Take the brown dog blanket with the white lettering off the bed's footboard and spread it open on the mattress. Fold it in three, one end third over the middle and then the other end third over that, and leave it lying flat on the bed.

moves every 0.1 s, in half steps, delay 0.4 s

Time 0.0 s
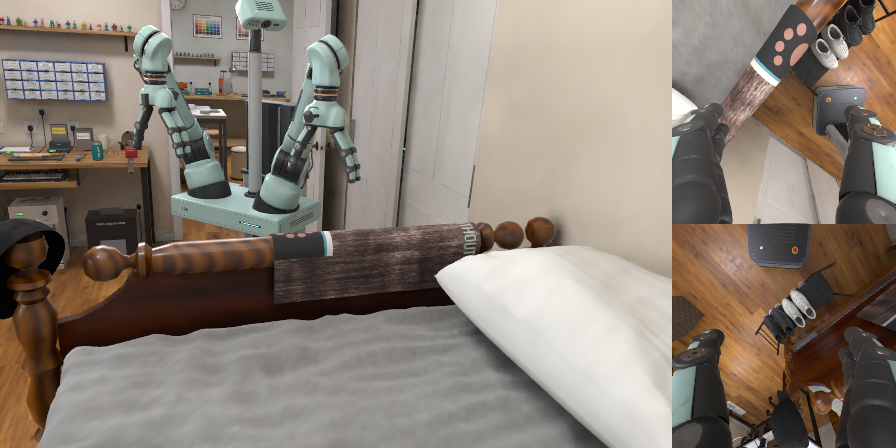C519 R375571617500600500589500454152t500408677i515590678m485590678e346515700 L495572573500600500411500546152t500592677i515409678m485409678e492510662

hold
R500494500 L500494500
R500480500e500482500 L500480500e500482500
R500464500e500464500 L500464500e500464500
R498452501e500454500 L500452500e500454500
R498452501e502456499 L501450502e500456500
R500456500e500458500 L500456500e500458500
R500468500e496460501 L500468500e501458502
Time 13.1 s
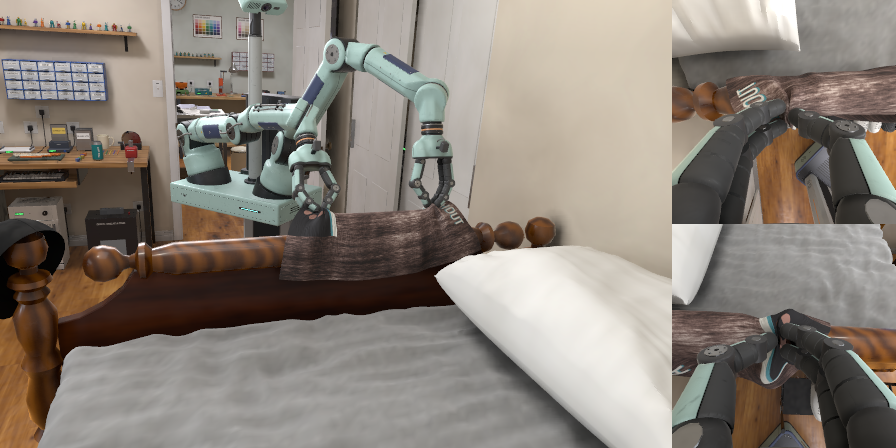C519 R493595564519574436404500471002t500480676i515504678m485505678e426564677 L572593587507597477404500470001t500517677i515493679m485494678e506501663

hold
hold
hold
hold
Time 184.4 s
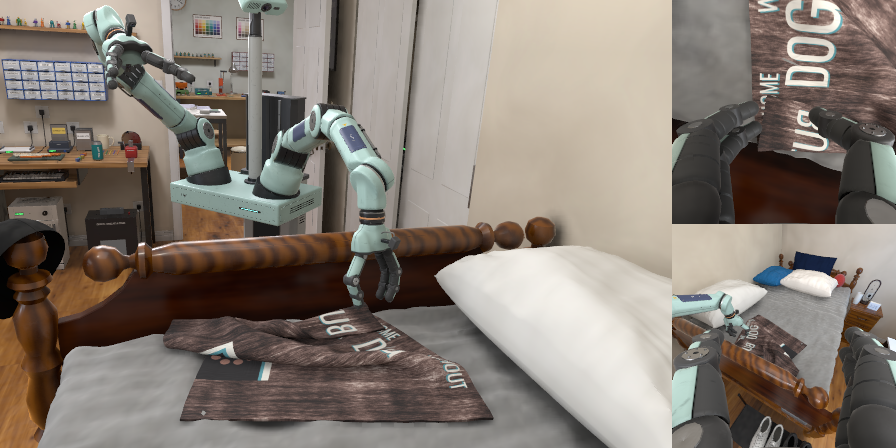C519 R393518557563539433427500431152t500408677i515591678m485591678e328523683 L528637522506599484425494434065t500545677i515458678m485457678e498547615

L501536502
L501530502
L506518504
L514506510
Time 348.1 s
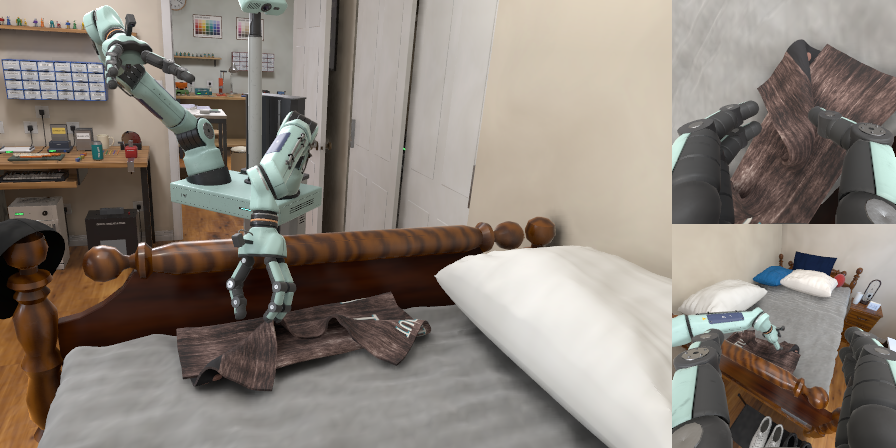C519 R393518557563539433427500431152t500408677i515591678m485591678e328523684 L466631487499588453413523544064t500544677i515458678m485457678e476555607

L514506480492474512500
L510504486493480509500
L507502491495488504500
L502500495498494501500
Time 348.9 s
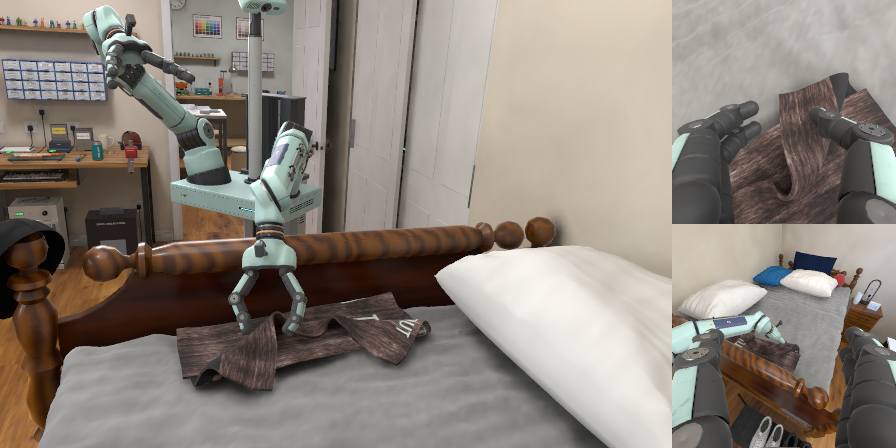C519 R393518557563539433427500431152t500408677i515591678m485591678e328523684 L472633478506582444401510505064t500544677i515458678m485457678e474561605

L504504494496500500500
L512512487492500501500
L522524474485500499500e518520497
L528534468480500499500e519528495
L522542474485500499500e511532496
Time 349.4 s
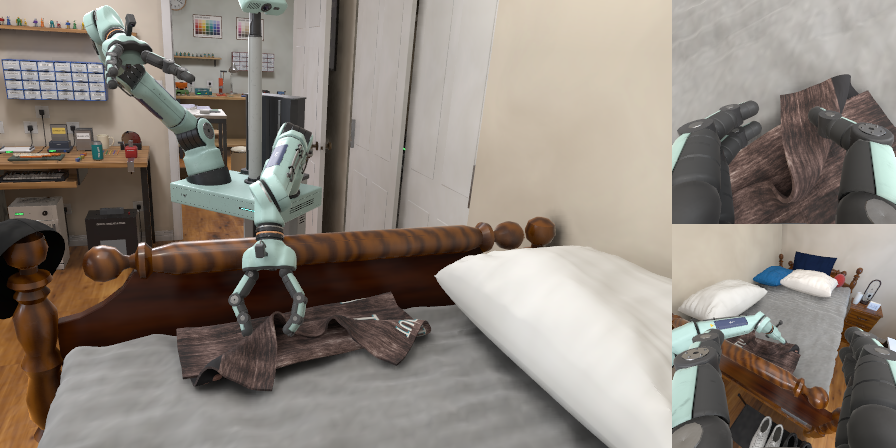C519 R393518557563539433427500431152t500408677i515591678m485591678e328523684 L473633478506582443401510504064t500544677i515458678m485457678e473562605

L510542486489500500500e506528493
L492538497496498500500e497520499
L480532503500496500500
L463518510504494499500
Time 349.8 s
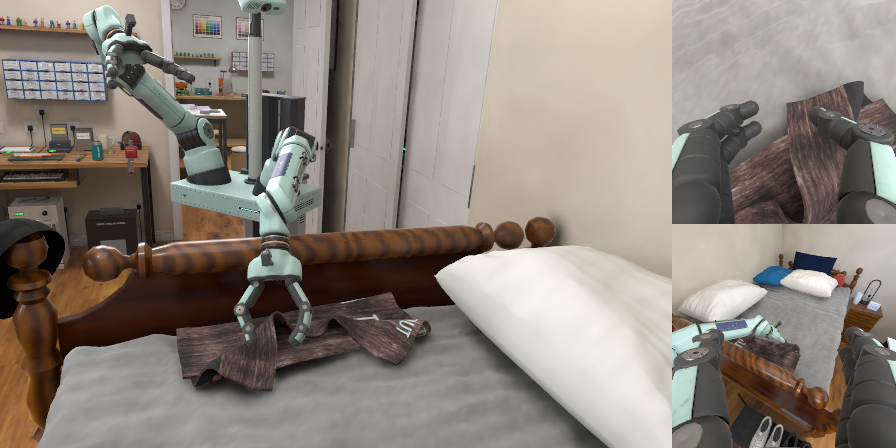C519 R393518557563539433427500431152t500408677i515591678m485591678e328523684 L477638473507576436401511503064t500544677i515458678m485457678e476566604

L454506515506492500500
L448496516507490502500
L449498517509488501500
L448500520509488501500
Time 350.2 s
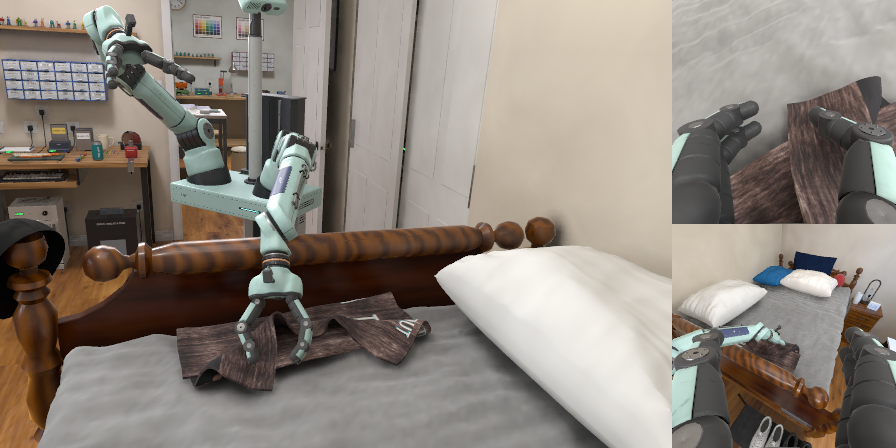C519 R393518557563539433427500431152t500408677i515591678m485591678e328523684 L476646471507574433401511501064t500544677i515458678m485457678e475571603

L450498521509488501500
L454496526510488503500
L456498530510488503500
L456500532511486502500
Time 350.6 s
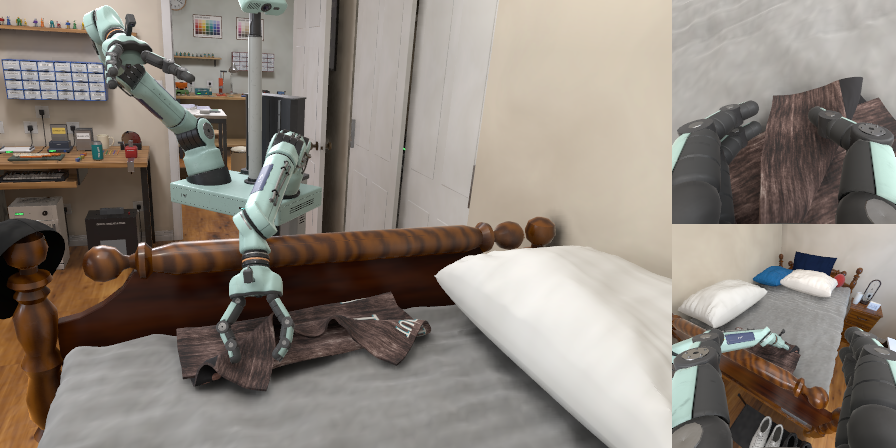C519 R393518557563539433427500431152t500408677i515591678m485591678e328523684 L466647475512577438401511495064t500544677i515458678m485457678e467569603

L457500533512486504500
L460500535512486504500
L465498537512486504500
L464496540515484505500
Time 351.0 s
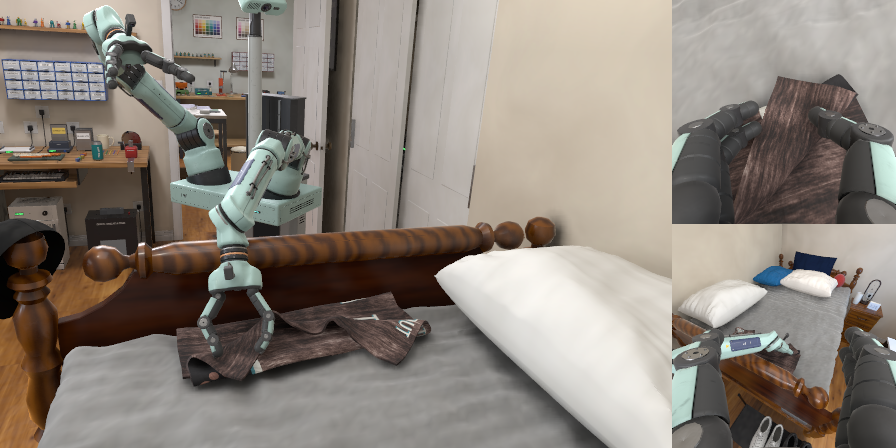C519 R393518557563539433427500431152t500408677i515591678m485591678e328523684 L456646480515581444401510487064t500544677i515458678m485457678e459566604

L466496541515484505500
L469496542515484505500
L473492542515486507500
L481480539514488508500
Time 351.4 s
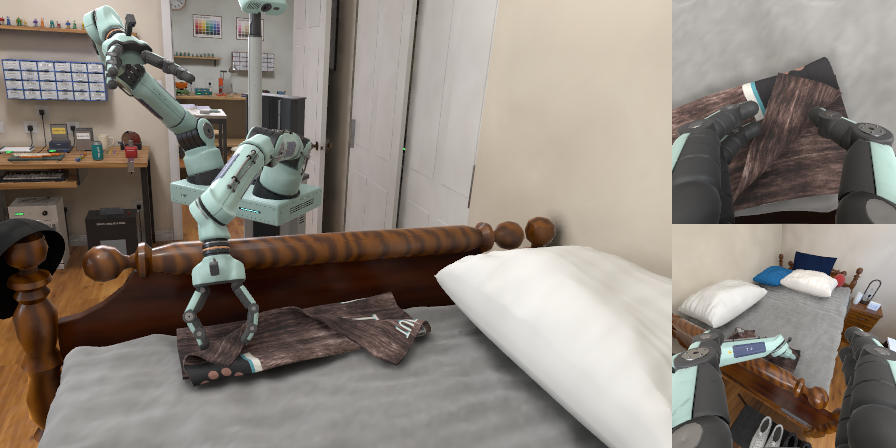C519 R393518557563539433427500431152t500408677i515591678m485591678e328523684 L447647487518586453403508477064t500544677i515458678m485457678e453565604

L494466534513490506500
L513446523510496505500
L532430511508502503500
L555430505504504505500
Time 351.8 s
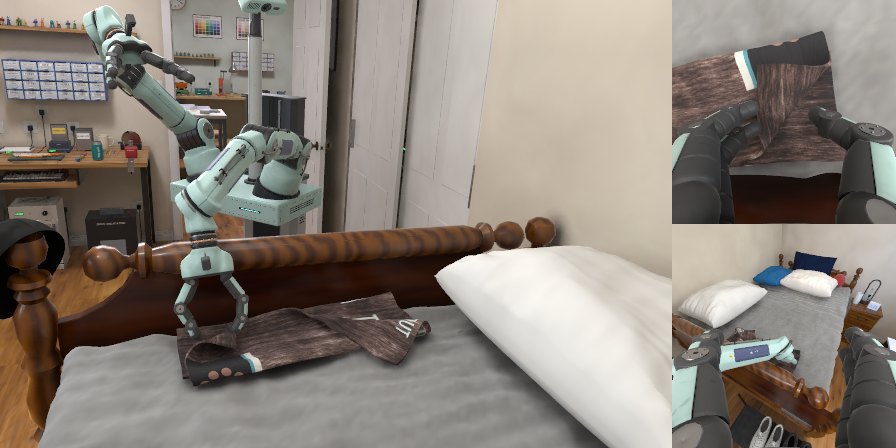C519 R393518557563539433427500431152t500408677i515591678m485591678e328523684 L441646496519591464406507467064t500544677i515458678m485457678e448563605

L572440503504504505500
L589456504503504507500
L598470503502506510500
L607476504502506510500
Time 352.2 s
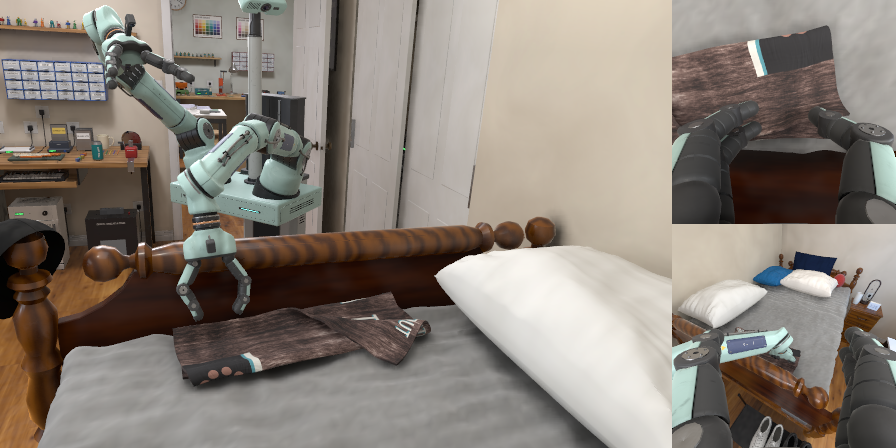C519 R393518557563539433427500431152t500408677i515591678m485591678e328523684 L443635501517594471407506465064t500544677i515458678m485457678e451556607

L604478503502504510500e580492508
R500500500 L593482503501504508500
L578484502500504506500
L555488503500502506500
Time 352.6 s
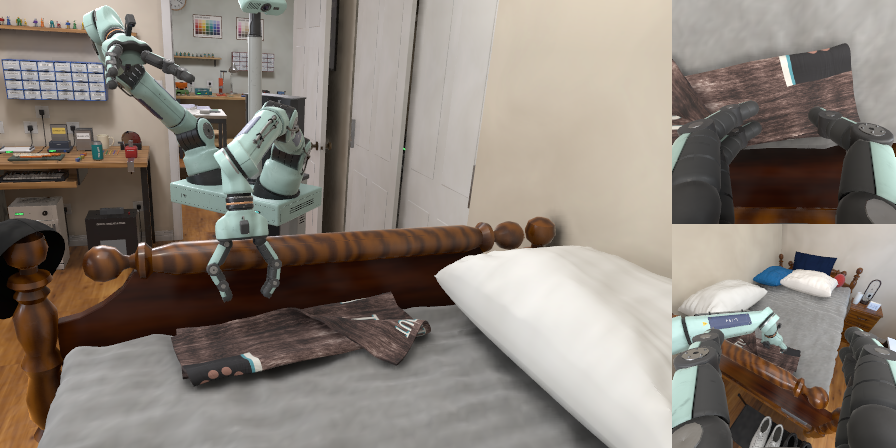C519 R393518557563539433427500431152t500408677i515591678m485591678e328523684 L460625502511595472405502468064t500544677i515458678m485457678e464547609

L533492502
L515498501
hold
hold
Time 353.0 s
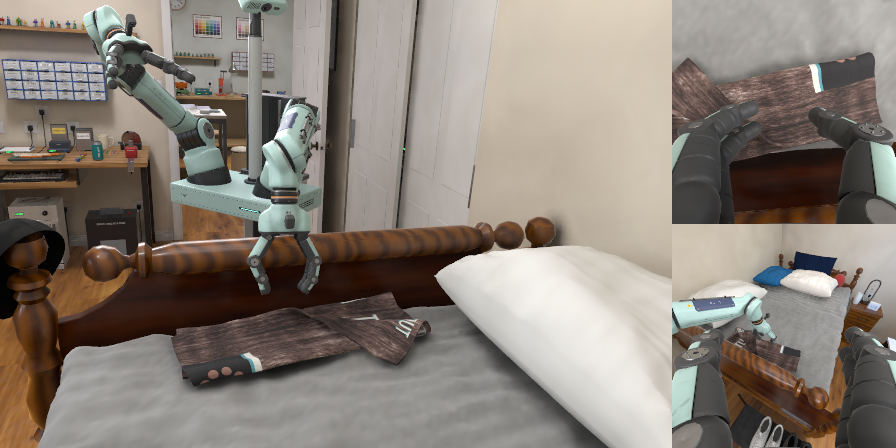C519 R394518557563539433427500431152t500408677i515591678m485591678e328523684 L480621503504596473404496471064t500544677i515458678m485457678e478546610

hold
L509504496497504499500
L523508493495506498500
L547516488492512495500
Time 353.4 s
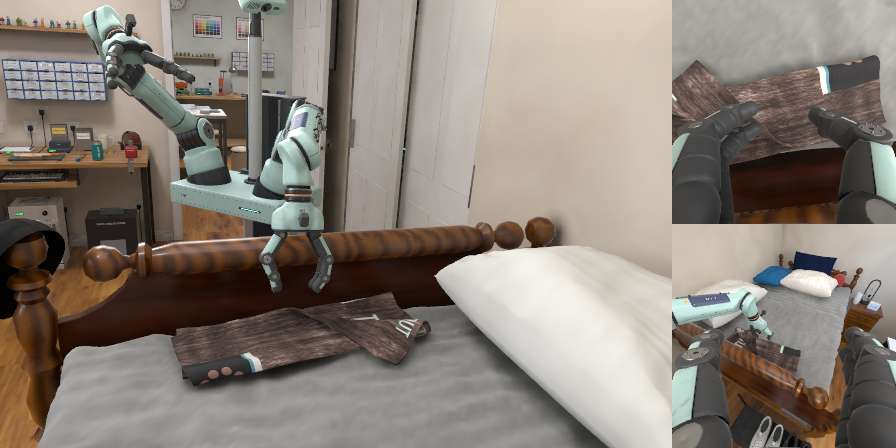C519 R393518557563539433427500431152t500408677i515591678m485591678e328523684 L485620503502596473404494471064t500544677i515458678m485457678e481546611

L568524481488516492500
L587532475485520489500
L597536474483524489500
L601536472481526488500
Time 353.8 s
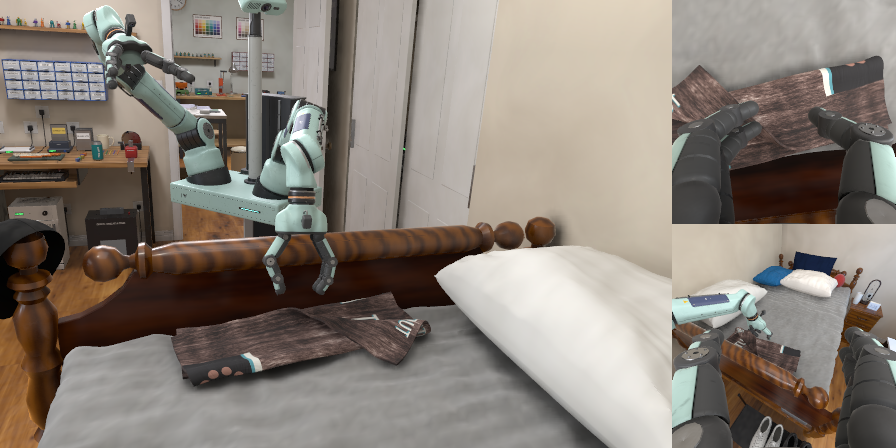C519 R393518557563539433427500431152t500408677i515591678m485591678e328523684 L488621502503595470403495475064t500544677i515458678m485457678e483546611

L603536472481524488500
L594538473483522489500
L585538476484520491500
L563540487489514494500
